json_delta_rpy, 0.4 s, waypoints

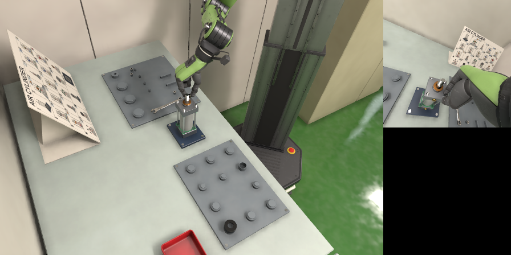R 400 -345 160, 5 10 -99, 45 -89 -7, 0, tips 14 37 124, 17 57 126, 7 44 66, -10 41 58. Base. Camera 1123 -170 881, -62 -14 -77, -26 97 3

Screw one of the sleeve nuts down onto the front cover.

{"arm": {"position": {"x": -1.1, "y": 0.9, "z": 0.0}, "rotation": {"roll": 5.4, "pitch": -2.3, "yaw": -17.6}, "thumb": {"thumb_x": 3.4, "thumb_y": 11.9, "thumb_z": -4.0}, "index": {"index_x": 1.5, "index_y": -14.3, "index_z": -5.4}, "middle": {"middle_x": 0.0, "middle_y": 1.0, "middle_z": -2.7}, "ring": {"ring_x": 0.0, "ring_y": 1.2, "ring_z": -1.4}}}
